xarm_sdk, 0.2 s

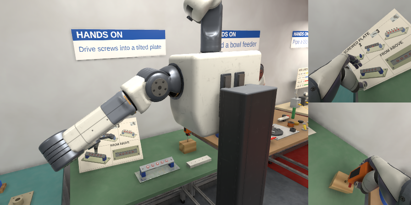R 529 -240 192, 4 -2 -100, 99 -14 5, 36, tips 13 23 124, 22 73 126, 4 75 126, -12 63 121, -28 68 109. L 560 396 194, 42 -3 -91, -90 7 -42, 50, tips 15 -14 124, 23 -79 126, 6 -79 125, -10 -40 66, -21 -39 59. Base. Camera -455 463 701, 88 -40 -26, -43 -90 -5
right.set_servo_cartesian([528.7, -240.3, 192.0, 177.3, 0.5, 82.2])
right.set_gripper_position(316)
right.move_thumb(12.6, 23.1, 123.8)
right.move_index(21.6, 72.5, 125.7)
right.move_middle(3.7, 75.0, 126.1)
right.move_ring(-12.0, 63.0, 120.9)
right.move_little(-27.8, 68.0, 109.2)
left.set_servo_cartesian([559.5, 396.4, 194.2, -155.0, 0.3, -94.4])
left.set_gripper_position(443)
left.move_thumb(14.8, -14.1, 124.2)
left.move_index(23.2, -79.1, 125.6)
left.move_middle(6.0, -79.1, 125.0)
left.move_ring(-9.7, -40.4, 66.0)
left.move_little(-21.3, -39.0, 59.4)
base.move(0.0, 0.0, 0.0)

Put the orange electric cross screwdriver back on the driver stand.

right.set_servo_cartesian([528.7, -240.3, 169.0, 177.2, 0.6, 82.1])
right.set_gripper_position(180)
right.move_thumb(18.1, 65.5, 105.2)
right.move_index(20.3, 47.5, 117.4)
right.move_middle(4.6, 56.8, 120.0)
right.move_ring(-12.0, 64.0, 120.8)
right.move_little(-27.7, 67.8, 109.2)
left.set_servo_cartesian([559.4, 396.7, 194.6, -155.0, 0.3, -94.4])
left.set_gripper_position(445)
left.move_thumb(14.7, -14.1, 124.2)
left.move_index(23.2, -78.9, 125.6)
left.move_ring(-9.8, -40.4, 65.5)
left.move_little(-21.1, -39.1, 59.4)
base.move(0.0, -0.1, 0.0)
